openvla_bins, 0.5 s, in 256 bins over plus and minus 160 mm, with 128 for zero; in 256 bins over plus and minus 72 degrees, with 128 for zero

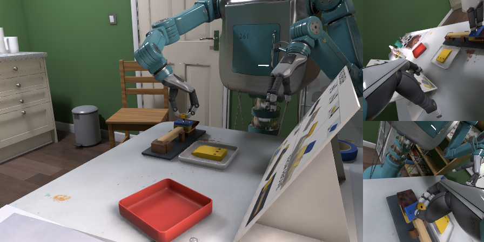R 5 -27 979, 2 95 30, 100 -3 3, 20, tips 15 30 124, 21 64 125, 4 64 125. L 286 -57 850, 2 95 30, 68 -23 70, 96, tips 15 12 123, 21 -106 124, 4 -106 125. Base. Camera 1098, -2 -95 -30

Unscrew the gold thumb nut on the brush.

128 126 127 128 128 128 11 128 132 127 128 127 128 128 127 128 128 128 128 128 128 128 255 128 128 128 128 128 128 128 128 128 128 128 128
